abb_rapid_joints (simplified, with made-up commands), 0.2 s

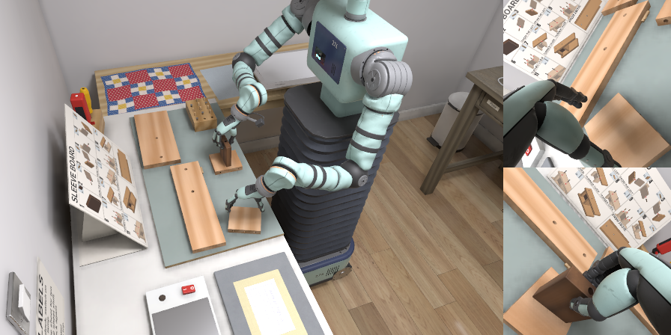R joints 46 16 -60 103 52 -119 115, 424 15 966, 0 -1 -100, 100 -3 0, 13, tips 12 25 104, 18 51 105, 4 52 105. L joints 11 12 11 108 60 -103 8, 449 283 942, 0 0 -100, -92 40 0, 81, tips 13 11 103, 18 -89 104, 4 -89 106. Torso joints 368. Base. Camera 746 980 1867, -29 -65 -70, -93 36 5
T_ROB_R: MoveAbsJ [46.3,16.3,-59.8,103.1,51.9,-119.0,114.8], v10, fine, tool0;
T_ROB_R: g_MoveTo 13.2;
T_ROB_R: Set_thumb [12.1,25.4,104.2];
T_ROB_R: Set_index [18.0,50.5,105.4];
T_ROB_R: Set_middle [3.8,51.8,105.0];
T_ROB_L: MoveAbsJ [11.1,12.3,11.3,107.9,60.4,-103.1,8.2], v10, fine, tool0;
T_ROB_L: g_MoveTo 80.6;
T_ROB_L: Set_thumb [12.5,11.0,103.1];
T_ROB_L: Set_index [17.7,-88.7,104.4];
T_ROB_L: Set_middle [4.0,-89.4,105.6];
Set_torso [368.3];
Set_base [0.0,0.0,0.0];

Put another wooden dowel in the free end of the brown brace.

T_ROB_R: g_MoveTo 14.4;
T_ROB_R: Set_thumb [12.1,24.3,104.3];
T_ROB_R: Set_index [18.0,52.1,105.4];
T_ROB_R: Set_middle [3.8,53.3,105.0];
T_ROB_L: Set_thumb [12.4,11.0,103.1];
T_ROB_L: Set_index [17.6,-88.8,104.4];
T_ROB_L: Set_middle [4.0,-89.5,105.6];
Set_base [0.1,0.0,0.0];
